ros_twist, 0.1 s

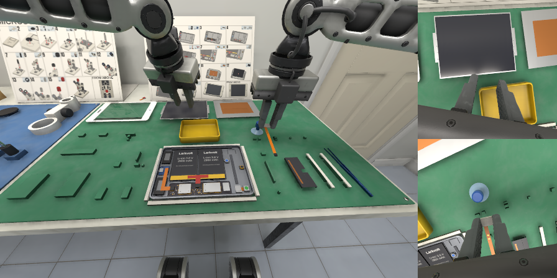R 417 -149 58, 2 0 -100, -8 -100 0, 18. L 496 71 76, 38 -10 -92, -26 -96 0, 30. Base. Head 0 41. Camera 124 0 261, 75 0 -66, 0 -100 0

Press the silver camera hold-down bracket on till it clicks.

right_twist: {linear: {x: -0.100, y: 0.193, z: -0.053}, angular: {x: -0.04, y: 0.02, z: 0.24}}
right_gripper: {position: 0.016}
left_twist: {linear: {x: 0.050, y: 0.025, z: 0.008}, angular: {x: 0.01, y: -0.09, z: -0.04}}
left_gripper: {position: 0.030}
cmd_vel: {linear: {x: 0.000, y: 0.000}, angular: {z: 0.00}}
head: {pan: 0.00, tilt: 0.00}
